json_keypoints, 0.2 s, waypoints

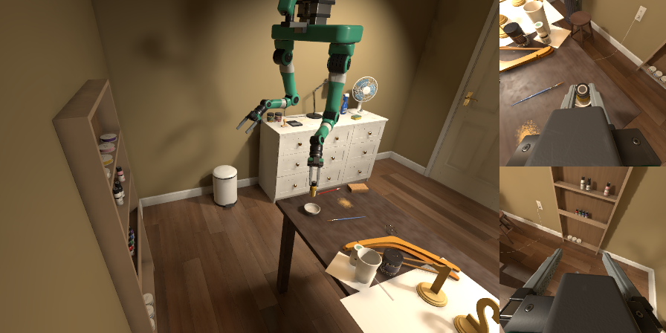R 325 -215 1054, 84 0 -54, 0 -100 0, 80. L 327 361 922, 56 44 -70, 62 -79 0, 24. Base. Camera 1335 958 1638, -59 -64 -48, -74 67 2
{"right": {"points": [223.9, -214.6, 1119.3, 324.7, -164.5, 1054.2, 324.7, -264.5, 1054.0]}, "left": {"points": [259.3, 309.0, 1006.5, 340.3, 343.7, 922.0, 312.9, 378.7, 921.9]}, "base": [0.0, 0.0, 0.000]}

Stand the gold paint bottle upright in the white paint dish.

{"right": {"points": [224.0, -214.6, 1119.2, 324.8, -164.5, 1054.1, 324.8, -264.5, 1053.9]}, "left": {"points": [274.5, 331.4, 965.7, 347.7, 375.8, 881.0, 335.2, 391.7, 881.0]}, "base": [0.2, 0.0, 0.000]}
